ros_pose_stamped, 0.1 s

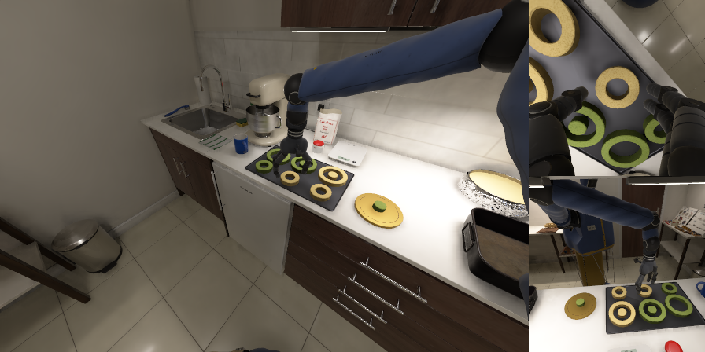R 781 -33 59, 0 -1 -100, -17 98 -1, 98, tips 0 -61 177, 15 59 178, -15 59 178. Camera 141 7 557, 76 10 -64, 13 -99 0
pose: {position: {x: 0.7806, y: -0.0327, z: 0.0592}, orientation: {x: -0.087, y: 0.996, z: -0.003, w: 0.002}}
gripper: {position: 0.0976}
thumb: {thumb_x: 0.0000, thumb_y: -0.0607, thumb_z: 0.1767}
index: {index_x: 0.0152, index_y: 0.0594, index_z: 0.1782}
middle: {middle_x: -0.0152, middle_y: 0.0595, middle_z: 0.1784}

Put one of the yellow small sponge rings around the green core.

pose: {position: {x: 0.7814, y: -0.0327, z: 0.0383}, orientation: {x: -0.087, y: 0.996, z: -0.003, w: 0.003}}
gripper: {position: 0.0962}
thumb: {thumb_x: 0.0000, thumb_y: -0.0584, thumb_z: 0.1767}
index: {index_x: 0.0152, index_y: 0.0575, index_z: 0.1782}
middle: {middle_x: -0.0152, middle_y: 0.0577, middle_z: 0.1784}
